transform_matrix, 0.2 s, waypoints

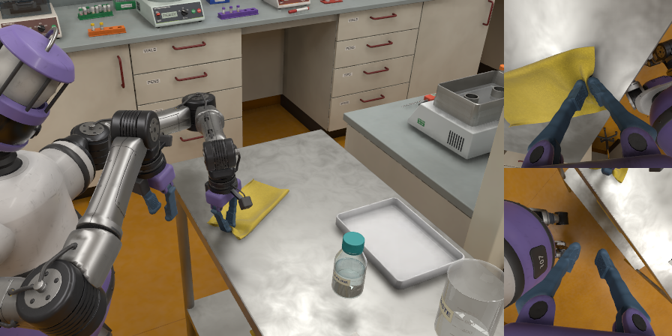R 331 96 195, 3 22 -98, 98 -19 -1, 26. L 383 303 14, 5 6 -100, -23 -97 -7, 3. Camera 801 -643 842, -29 79 -54, 94 35 0
right matrix: 0.188 0.982 0.032 0.331 0.958 -0.191 0.216 0.096 0.218 -0.010 -0.976 0.195; gripper: 0.026
left matrix: 0.971 -0.234 0.047 0.383 -0.236 -0.970 0.057 0.303 0.032 -0.066 -0.997 0.014; gripper: 0.003

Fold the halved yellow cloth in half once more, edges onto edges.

right matrix: 0.188 0.982 0.031 0.331 0.958 -0.191 0.216 0.096 0.218 -0.011 -0.976 0.195
left matrix: 0.971 -0.234 0.045 0.383 -0.236 -0.970 0.058 0.303 0.030 -0.067 -0.997 0.011; gripper: 0.001
